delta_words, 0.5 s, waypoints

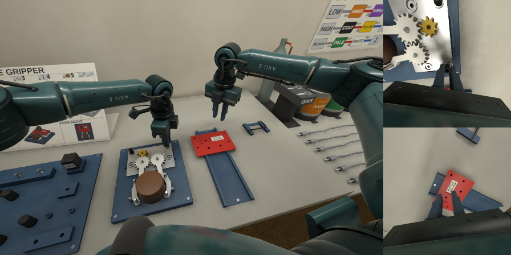R 102 341 446, 0 100 0, 80 0 -60, 22. L -89 400 370, 0 100 0, 11 0 99, 13. Base. Head -18 42. Camera 1279, 0 67 74, 100 0 0

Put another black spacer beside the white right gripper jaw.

L down 10 close 12 B500500500 E500500
